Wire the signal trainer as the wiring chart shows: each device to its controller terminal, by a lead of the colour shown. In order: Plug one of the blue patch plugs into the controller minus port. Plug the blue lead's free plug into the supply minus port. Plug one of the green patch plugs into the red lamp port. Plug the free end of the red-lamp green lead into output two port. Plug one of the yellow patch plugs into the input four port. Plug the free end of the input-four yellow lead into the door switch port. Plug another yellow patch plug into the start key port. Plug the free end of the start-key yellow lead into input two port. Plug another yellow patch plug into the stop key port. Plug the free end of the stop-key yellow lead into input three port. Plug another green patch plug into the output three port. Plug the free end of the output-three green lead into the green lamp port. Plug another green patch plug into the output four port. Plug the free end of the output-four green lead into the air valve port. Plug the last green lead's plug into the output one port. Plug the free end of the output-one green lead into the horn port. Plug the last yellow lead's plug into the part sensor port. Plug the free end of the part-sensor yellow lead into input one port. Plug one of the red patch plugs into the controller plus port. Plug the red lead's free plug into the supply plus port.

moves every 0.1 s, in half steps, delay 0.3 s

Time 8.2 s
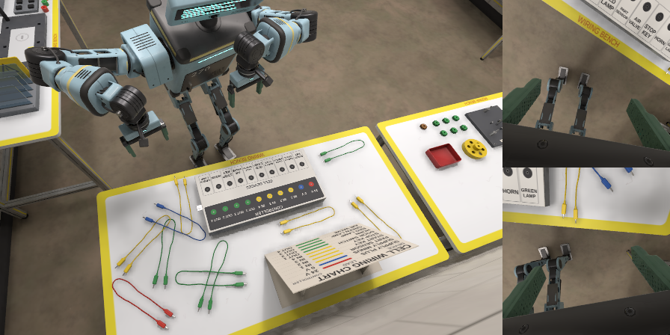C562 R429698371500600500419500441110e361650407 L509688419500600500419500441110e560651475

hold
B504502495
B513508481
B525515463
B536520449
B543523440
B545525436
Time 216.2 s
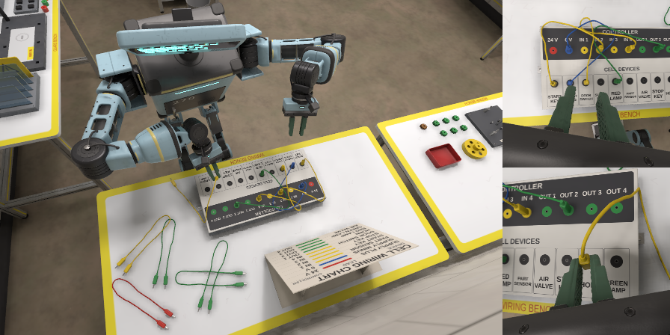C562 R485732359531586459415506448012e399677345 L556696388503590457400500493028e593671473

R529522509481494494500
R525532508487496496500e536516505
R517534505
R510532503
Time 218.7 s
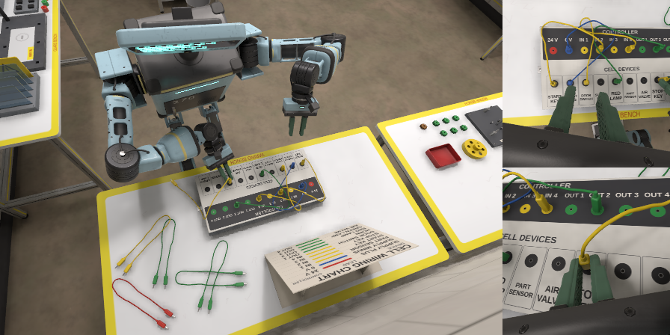C562 R497745363542571443419500441012e416685347 L556696388503590457400500493028e593671473

R500516500
R500518500
R502522501
R502522501
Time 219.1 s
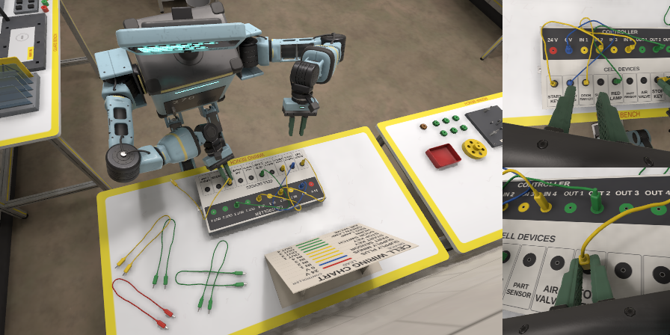C562 R497747363542570443419500441012e416686347 L556696388503590457400500493028e593671473

R500522500
hold
hold
R501512498
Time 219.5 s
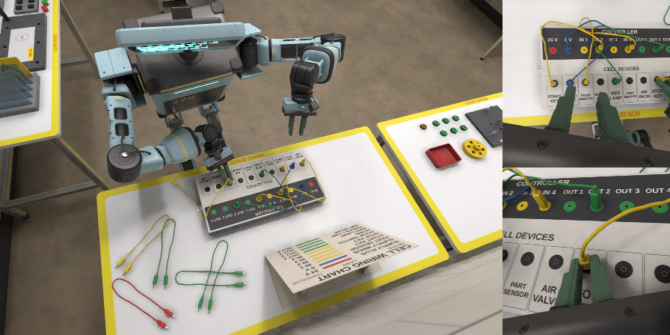C562 R497748363543569442419500441012e416688347 L556696388503590457400500493028e593671473

R500504500503500503516
R500502500
R503496499
hold
hold
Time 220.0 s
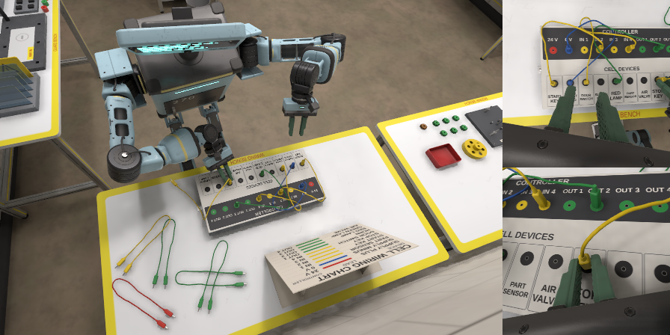C562 R496749363542570442419500441022e417688347 L556697388503590457400500493028e593671473

R500500500
hold
hold
R496492505
R493484510
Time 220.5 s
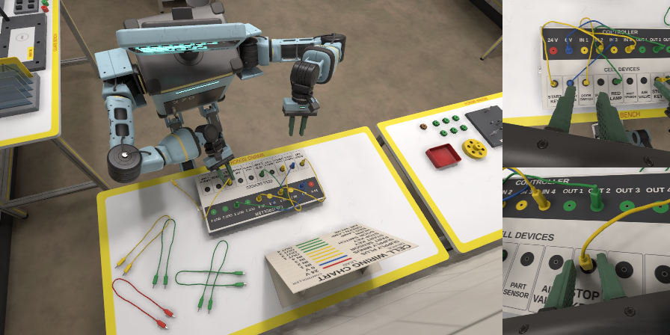C562 R497748362542570443419500441028e417687347 L556696388503590457400500493028e593671473

R489474515
R484468518502500501500
R477458520508500502500
R471450518513502506500
